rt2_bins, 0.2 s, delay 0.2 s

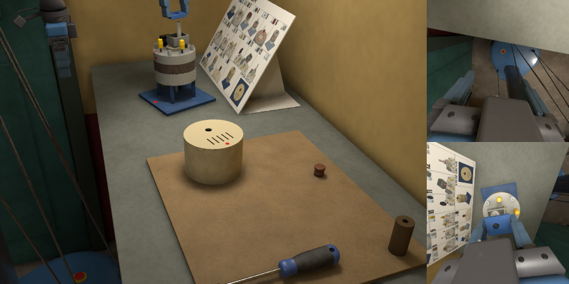R 473 212 1113, 5 -14 -99, -93 -36 0, 49. L 162 211 990, 0 0 -100, 0 -100 0, 94. Base. Camera 246 -959 1406, 23 83 -51, 96 -28 -1

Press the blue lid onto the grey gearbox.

0 130 130 125 128 127 127 149 128 128 128 128 128 128 0 128 128 128
